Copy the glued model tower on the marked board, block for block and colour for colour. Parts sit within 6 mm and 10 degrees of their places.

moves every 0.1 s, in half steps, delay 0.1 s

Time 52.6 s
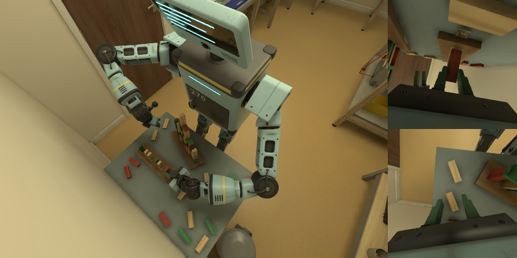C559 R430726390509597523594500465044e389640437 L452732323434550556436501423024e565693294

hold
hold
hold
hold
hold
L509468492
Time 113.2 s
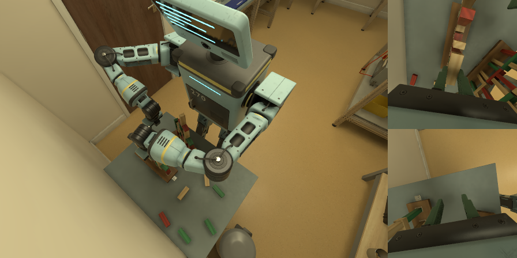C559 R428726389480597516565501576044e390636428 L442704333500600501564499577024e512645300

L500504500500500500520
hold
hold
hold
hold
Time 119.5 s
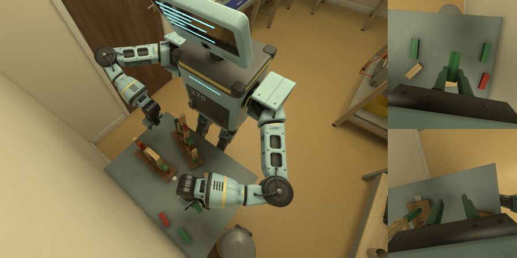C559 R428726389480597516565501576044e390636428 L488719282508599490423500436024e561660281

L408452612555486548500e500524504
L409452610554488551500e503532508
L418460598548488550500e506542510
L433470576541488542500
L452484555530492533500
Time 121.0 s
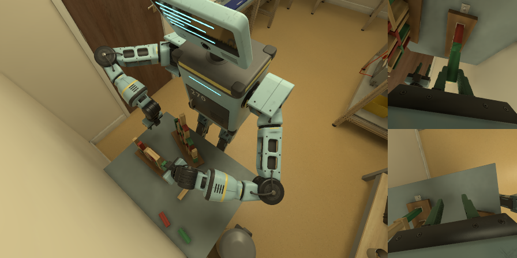C559 R428726389480597516565501576044e390636428 L454707322444567549435502424024e561677286

L494518506
L498514501
L500508500
L500504500500500500520
hold
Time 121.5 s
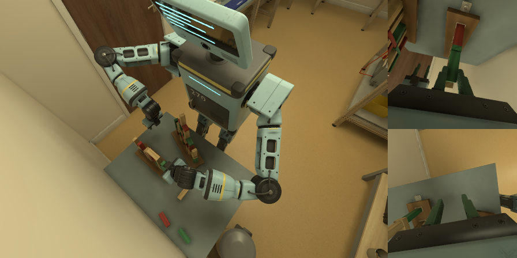C559 R428726389480597516565501576044e390636428 L453710323443566549436501423025e560680287

hold
hold
hold
hold
L509468492
L520438480498500497500
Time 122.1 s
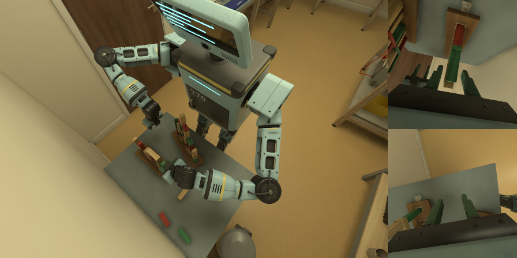C559 R428726389480597516565500576044e390636428 L453708323443566549436502423044e561679287

L534444450484502482500
L544476420471504466503
L544514391461506454500
L542546373454506446500
L542562366452506448500
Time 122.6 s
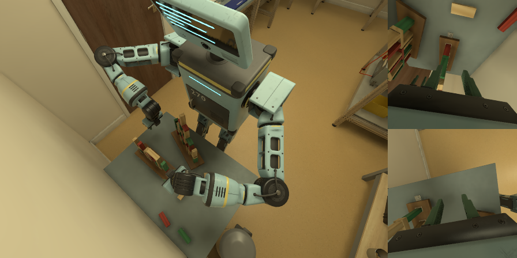C559 R428726389480597516565501576044e390636428 L463704304465588532433501425047e560667282

L544566365453506449500
L546570368454506451500
L545574374454506454500
L542580380455506455500
L539584390456504457500
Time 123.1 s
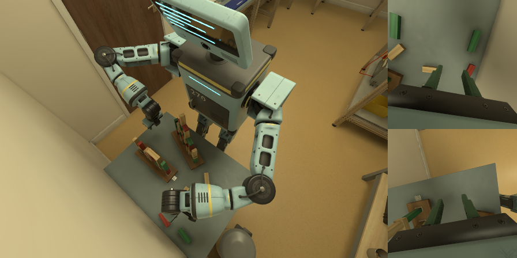C559 R428726389480597516565501576044e390636428 L474722269508599493430501429047e547661283

L525580410460504464500
L513570435471504473500
L502550458482504483500
L495534474490502492500
L497520488
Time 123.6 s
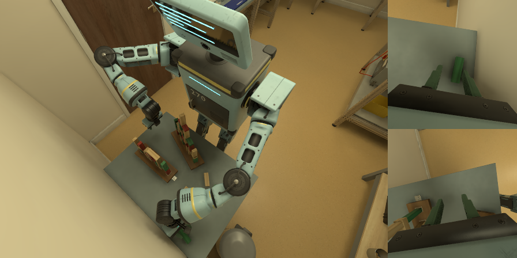C559 R428726389480597516565501576044e390636428 L478740250532589468428501430047e531667290

hold
hold
hold
L496518498498500501500
L494534494
L495536496
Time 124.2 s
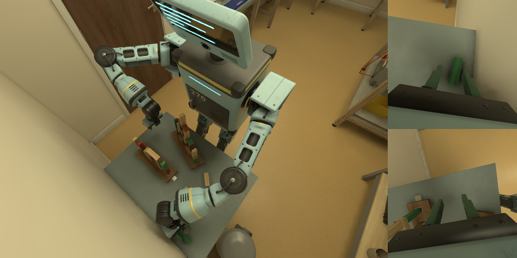C559 R428726389480597516565501576044e390636428 L478743248532589466428499430047e528669292

L496524498498502501500
L497516499
L500510500500500500500
L500504500
hold
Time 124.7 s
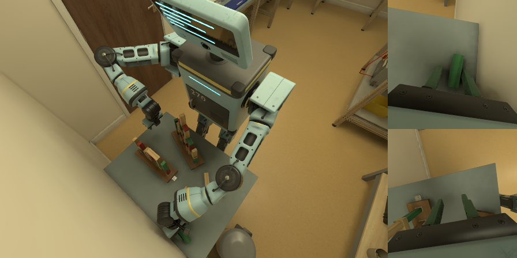C559 R428726389480597516565501576044e390636428 L477749248531589466428499431047e525672295

L500500500500500500468
hold
hold
hold
hold
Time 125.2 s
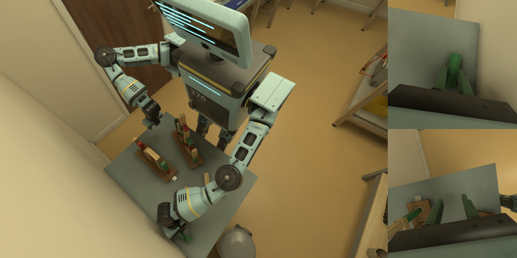C559 R428726389480597516565501576044e390636428 L477749248531589466428499431024e525673296

hold
L500472500
L499442503500502500500
L496424512500516500500
L491424527500532500500
L471412536500554500500e539440468
